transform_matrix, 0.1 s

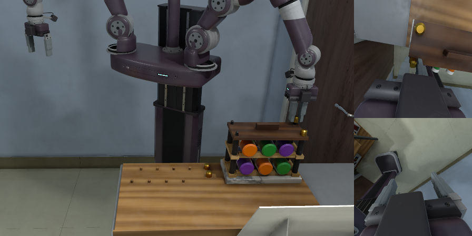R 213 -512 317, 0 0 -100, 0 -100 0, 94. L 87 579 222, -1 0 -100, 51 -86 0, 21. Base. Camera 1273 692 752, -80 -40 -44, -46 89 4
right matrix: 1.000 0.000 -0.001 0.213 0.000 -1.000 0.001 -0.512 -0.001 -0.001 -1.000 0.317; gripper: 0.094
left matrix: 0.859 0.511 -0.006 0.087 0.511 -0.859 0.000 0.579 -0.006 -0.003 -1.000 0.222; gripper: 0.021
base: 0.000 0.000 0.000

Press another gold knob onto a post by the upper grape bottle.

left matrix: 0.859 0.511 -0.006 0.087 0.511 -0.859 0.001 0.580 -0.005 -0.004 -1.000 0.217; gripper: 0.000
